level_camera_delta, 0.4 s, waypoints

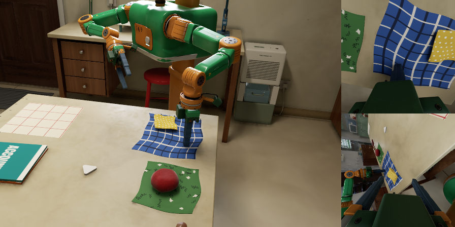R -151 476 1127, 37 57 -74, -24 82 51, 80. L 78 569 847, -3 100 1, -20 -2 98, 0. Camera 583, 2 48 88, 100 -5 0

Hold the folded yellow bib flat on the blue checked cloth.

R500500499500500500500 L509502486500500500500
